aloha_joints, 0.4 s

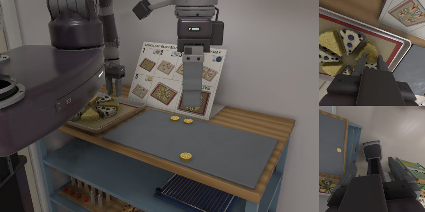R joints -28 11 17 115 0 37 28, 348 -33 325, 0 0 -100, 0 -100 0, 94. L joints 96 52 42 57 1 30 -26, 18 634 76, 1 -1 -100, 94 -33 1, 35. Torso joints 880. Base. Camera 342 -503 480, -10 92 -37, 99 11 -1
[1.669, 0.900, 0.729, 0.987, 0.015, 0.532, -0.449, 0.37, -0.490, 0.187, 0.301, 2.003, 0.003, 0.651, 0.487, 1.00, 0.880, 0.000, 0.000, 0.000]

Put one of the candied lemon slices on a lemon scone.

[1.853, 1.173, 0.502, 0.729, -0.003, 0.738, -0.618, 0.33, -0.489, 0.188, 0.301, 2.003, 0.001, 0.651, 0.488, 1.00, 0.880, 0.000, 0.000, 0.000]
